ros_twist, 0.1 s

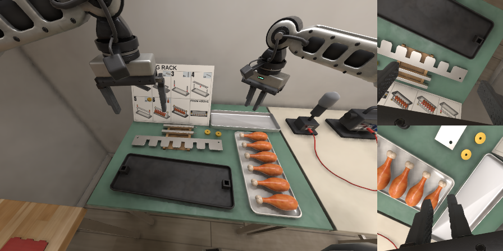R 469 -256 227, 0 0 -100, 82 58 0, 21. L 391 101 295, 0 0 -100, 0 100 0, 110. Base. Head -4 46. Camera 120 -6 498, 69 -5 -72, -7 -100 0

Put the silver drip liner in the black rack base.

right_twist: {linear: {x: 0.175, y: -0.171, z: -0.144}, angular: {x: 0.04, y: 0.08, z: -1.70}}
right_gripper: {position: 0.021}
left_twist: {linear: {x: 0.000, y: 0.000, z: 0.000}, angular: {x: 0.00, y: 0.00, z: 0.00}}
left_gripper: {position: 0.110}
cmd_vel: {linear: {x: 0.000, y: 0.000}, angular: {z: 0.00}}
head: {pan: 0.00, tilt: 0.00}
